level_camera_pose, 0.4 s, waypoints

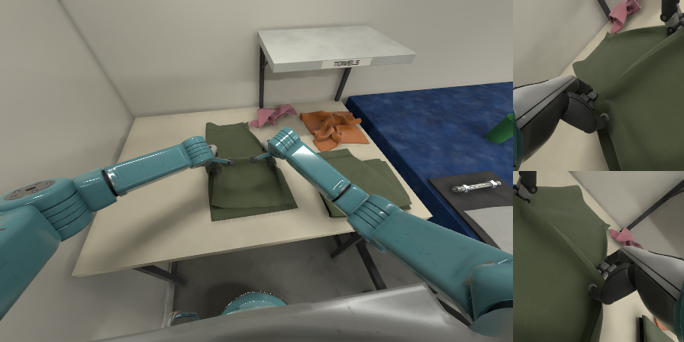R 43 538 464, 0 100 0, -16 0 99, 23, tips 17 35 121, 20 71 125, 4 76 124. L -157 538 434, 0 100 0, 15 0 -99, 22, tips 16 -35 121, 20 -68 124, 4 -76 124. Base. Head -8 52. Camera 555, 0 79 61, 100 0 0
R511635366500600500484500599023t500500500i500500500m500500500 L461635359500600500515500401022t500500500i500500500m500500500 B500500500 E500500

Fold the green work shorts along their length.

R511634366500600500485500599023t499494502i501498501m500493500 L461634358500600500516500401021t499505502i500503501m500508501
